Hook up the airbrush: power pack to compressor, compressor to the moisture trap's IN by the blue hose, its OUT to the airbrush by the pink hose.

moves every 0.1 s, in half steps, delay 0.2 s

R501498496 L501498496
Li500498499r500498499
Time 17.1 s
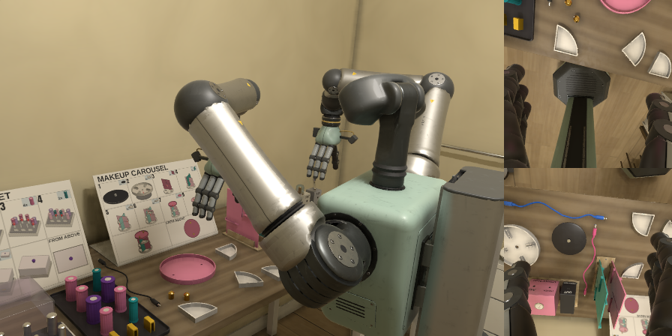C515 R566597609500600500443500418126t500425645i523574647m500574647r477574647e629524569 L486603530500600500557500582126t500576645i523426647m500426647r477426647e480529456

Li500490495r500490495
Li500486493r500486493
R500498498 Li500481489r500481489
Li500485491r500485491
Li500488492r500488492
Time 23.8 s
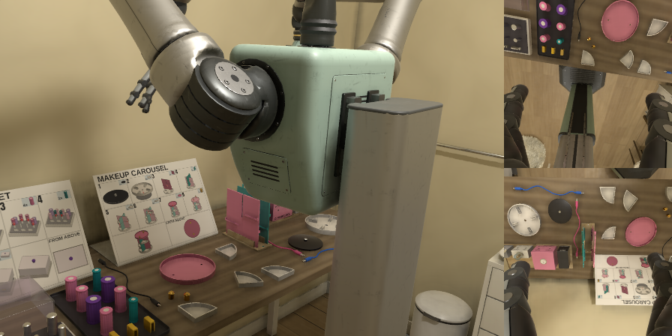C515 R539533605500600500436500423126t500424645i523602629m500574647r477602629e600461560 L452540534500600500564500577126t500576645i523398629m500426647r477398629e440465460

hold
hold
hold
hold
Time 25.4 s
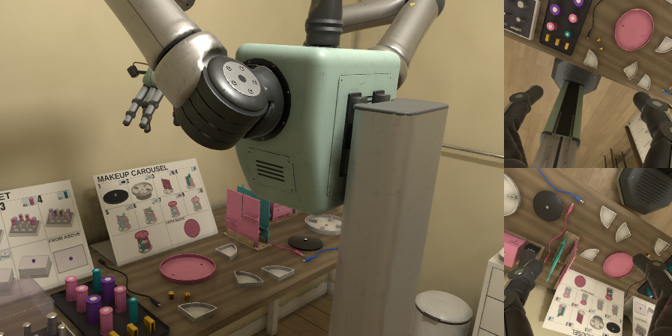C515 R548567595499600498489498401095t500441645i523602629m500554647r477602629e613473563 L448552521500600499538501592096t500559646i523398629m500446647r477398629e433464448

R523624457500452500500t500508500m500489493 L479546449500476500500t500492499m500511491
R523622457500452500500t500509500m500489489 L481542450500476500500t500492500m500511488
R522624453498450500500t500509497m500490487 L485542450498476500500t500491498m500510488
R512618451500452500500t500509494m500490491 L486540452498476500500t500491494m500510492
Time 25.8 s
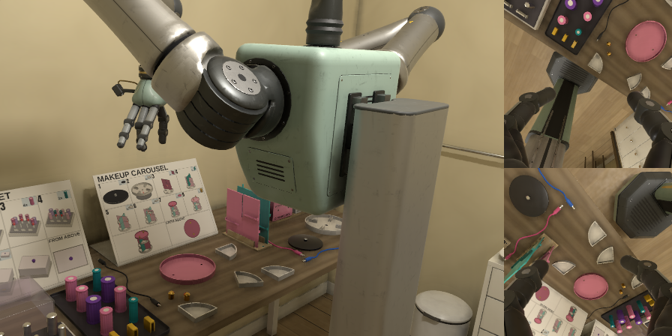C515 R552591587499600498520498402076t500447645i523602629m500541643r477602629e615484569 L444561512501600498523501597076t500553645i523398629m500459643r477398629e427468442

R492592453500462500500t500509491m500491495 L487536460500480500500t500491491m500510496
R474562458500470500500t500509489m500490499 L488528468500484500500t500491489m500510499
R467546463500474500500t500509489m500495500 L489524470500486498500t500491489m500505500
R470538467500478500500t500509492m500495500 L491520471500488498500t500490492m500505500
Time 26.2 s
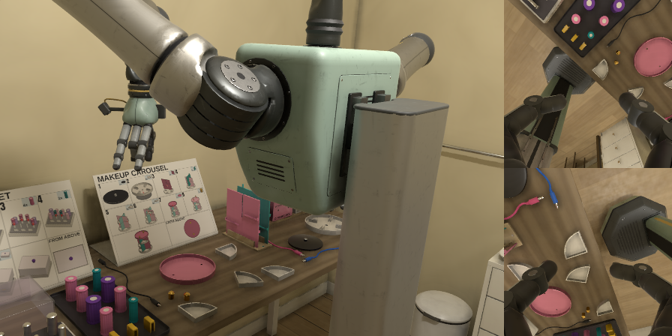C515 R554616578501600496552496415052t500458640i523602629m500528631r477602629e614501578 L441570503501600498506502600052t500542640i523398629m500472631r477398629e421474436

R475524474500484500500t500508496m500496500e501640494 L494514479500492500500t500492496m500504500
R476512480502488500500t500507499e486590500 L497510484498494502500t500493499
R475506482502488500500t500506501e473548511 L498508486498496500500t500494501
R473506482500488500500t500507501e468532514 L496508487500496500500t500493501
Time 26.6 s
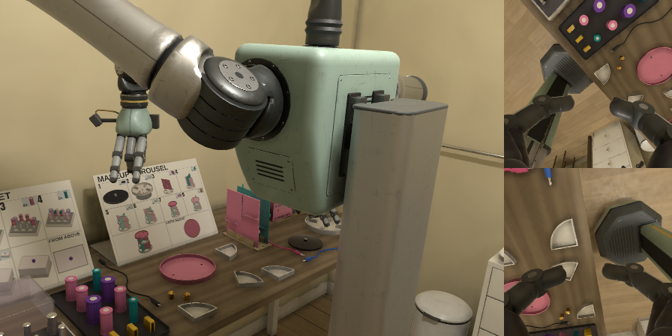C515 R547624571501600495566496425033t500470628i523602629m500521631r477602629e615531579 L438574498502600498497502600033t500530629i523398629m500479631r477398629e418477431

R473508482500488500500t500505500e466520516 L496508487500494500500t500495500
R475508482500490500500t500502500e464514516 L498508486500494500500t500500499
R475506484500490500500t500500499i500499501m500496499r500499501e466512516 L498508486500494500500t500499498i500501501m500504498r500501501
R477506484500490500500i500501500m500499500r500501500e462512515 L498508486500494500500t500499500i500499500m500499500r500499500
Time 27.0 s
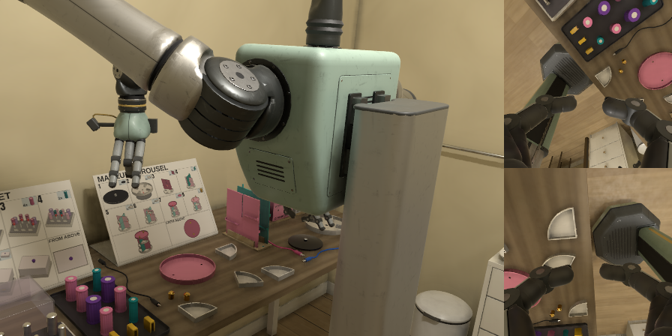C515 R541626568501600496572496431025t500477629i523602629m500519631r477602629e609538582 L438576496502600497493503600024t500523629i523398629m500481631r477398629e417478430

R468506479500486500500t500500499e455510520 L495512483500492500500t500499500i500501500m500502499r500501500
R452508472500480500500t500502500m500502500e433514526 L494518477500490500500t500498501i500500499m500498501r500500499
R442508470500476500500e420512528 L491520473500488500500i500499499r500499499
R438508468500474500500e411514524 L489522473500488498500
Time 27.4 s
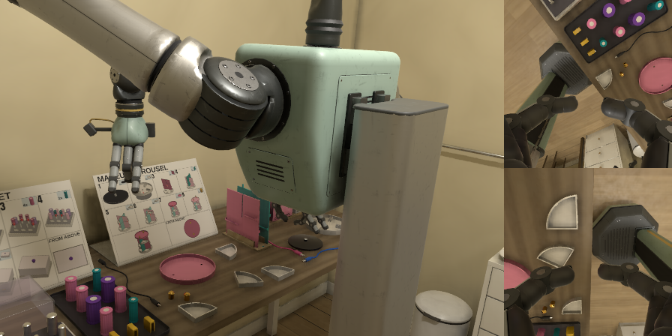C515 R535628565502600496578496438023t500477628i523603629m500518630r477603629e601540586 L437579493502600497488503599022t500522629i523398629m500482630r477398629e416480428

R422512459500468498500e384514524 L488530466500484498500
R399518443500458498500e345510521 L486540456500478500500
R383520437500454500500e327494510 L484546452500476500500
R379520436498452500500e322474494 L482548452500476500500
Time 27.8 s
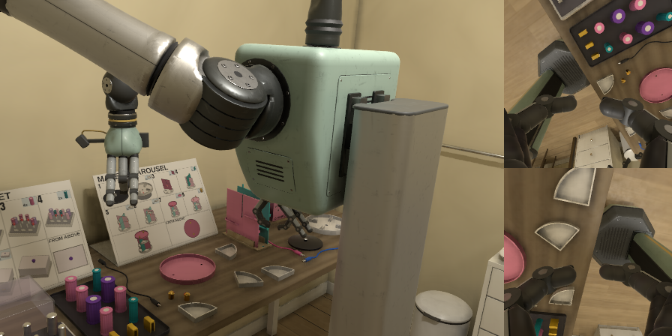C515 R518631556503600496591495459022t500479629i523603629m500519630r477603629e572543592 L434585486503600497476504597022t500521629i523399631m500481631r477399631e412485422

R382518437498452500500e323460476 L484550456500476500500
R386516439500452500500e328446459 L487552462500476500500
R386518441500452500500e344462442 L491554469500476498500
R382518441500452500500 L491558473500476498500
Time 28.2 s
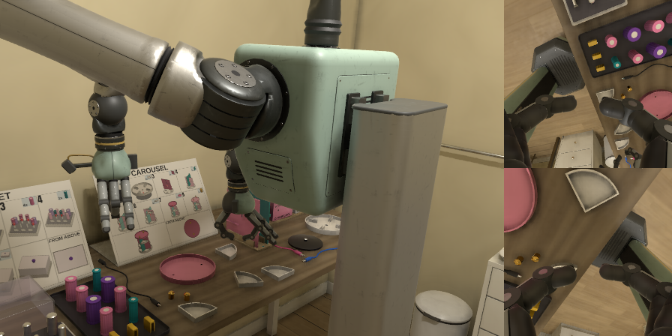C515 R495636545505600496599494490022t500479629i523603629m500519630r477603629e543538591 L431595478504600497461504592022t500521629i523399630m500481631r477399630e410491416

R383528445498452500500 L494560479500476500500e486550490
R382538452498452500500 L497560484500476500500e486564492
R395550466500454500500 L500558490500476500500e489560498
R409556479500456500500 L501554496500478500500e490546502
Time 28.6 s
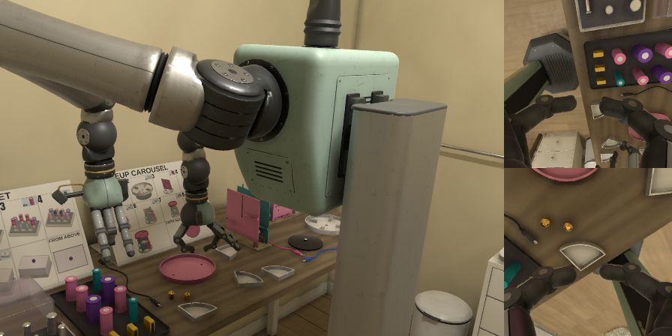C515 R469641532507600499596493526022t500479629i523603629m500519630r477603629e512535576 L428608472505600498444505583022t500521629i523399630m500481631r477399630e407500412

R430558492500462502500e452538425 L502544500500482500500
R452556502500472502500 L504536501500486500500
R473544509500484502500 L504526501500492500500
R485526509 L504516501
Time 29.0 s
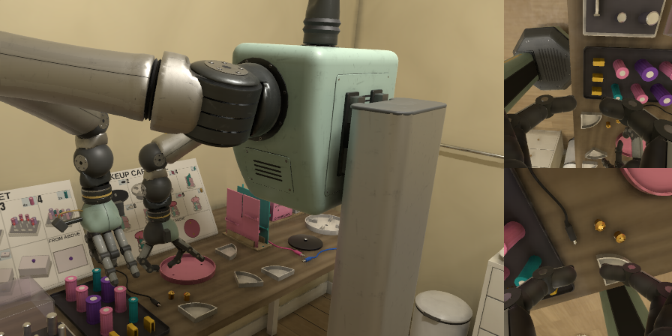C515 R448652527508600501582492556022t500479629i523603629m500519630r477603629e496541557 L427620471506600498432505573022t500521629i523399630m500481631r477399630e405511412

R495516505 Le500516500
L504500499
hold
L502498500
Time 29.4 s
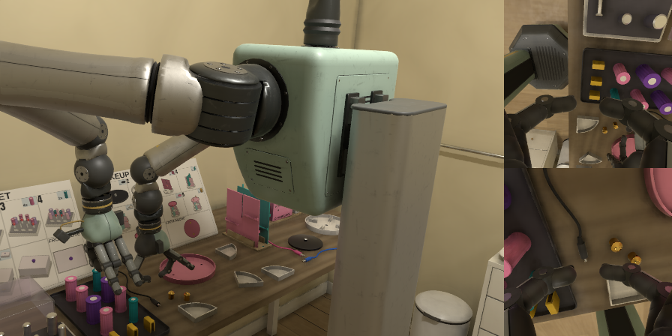C515 R443660528508600502578493562022t500479629i523603629m500519630r477603629e494546551 L428625471506600499429505570022t500521629i523399630m500481631r477399630e405514412

hold
R504498499
hold
R506496499 L506496501
hold
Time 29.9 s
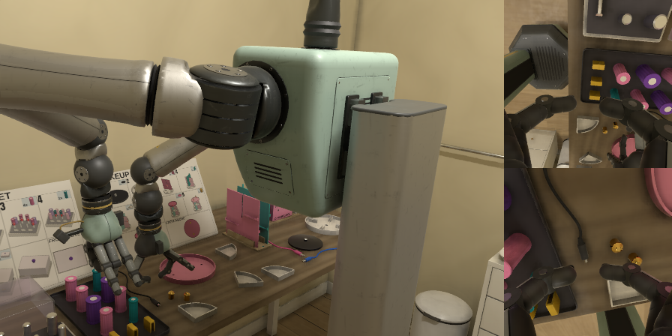C515 R443660528508600502578493562022t500479629i523603629m500519630r477603629e494546551 L428625471506600499429505570022t500521629i523399630m500481631r477399630e405515412

hold
L502498500
hold
R502502500t500502500m500498500
R500514502500502498500t500505500m500495500
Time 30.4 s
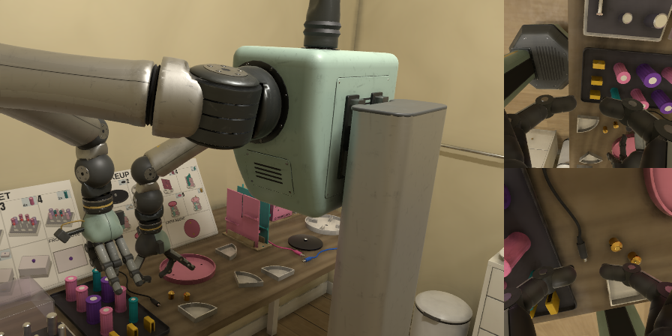C515 R443660528508600502578493562022t500479629i523603629m500519630r477603629e494546551 L428624471506600499429505570022t500521629i523399630m500481631r477399630e405515412

R498526502
R498536502502502498500t500502499i500499501m500496498r500499501
R499542504504502497500t500498500i500499500m500500501r500499500
R498540502504502497500t500501501m500499501
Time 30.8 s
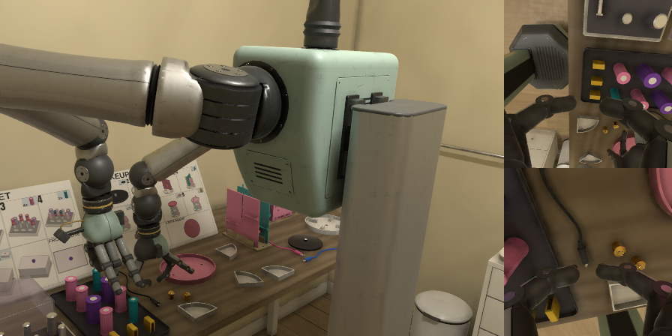C515 R442664529509600502579492561014t500483629i523603629m500515630r477603629e493548549 L428624471506600499429505570022t500521629i523399630m500481631r477399630e405515412

R500534500502504500500t500503499i500498502m500494498r500498502
R502528500502502500500t500501500i500501500m500499500r500501500
R505522503t500501500
R505514503i500501499r500501499
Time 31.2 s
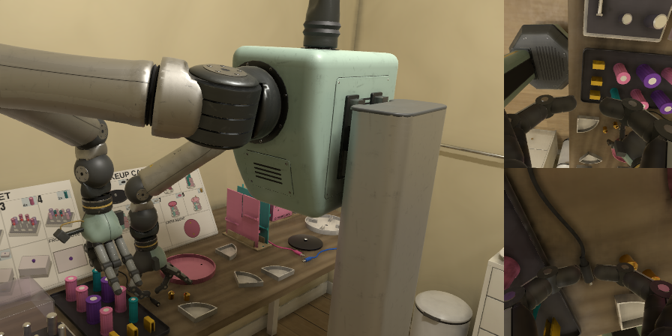C515 R442673529511599504580489559010t500484628i523602630m500511629r477602630e491556539 L428624471506600499429505570022t500521629i523399630m500481631r477399630e405515412

R505510507
R507510505
R507506503500502500500
R506502501
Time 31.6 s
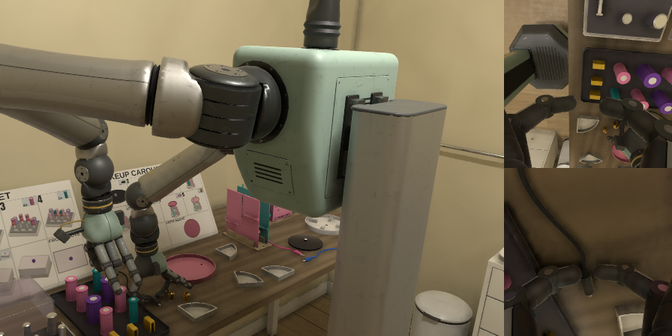C515 R442676530511599504580489559011t500484629i523602630m500514631r477602630e492558537 L428624471506600499429505570022t500521629i523399630m500481631r477399630e405515412

hold
hold
R504500499t500502500m500498500
R506502499t500505500m500495500
hold
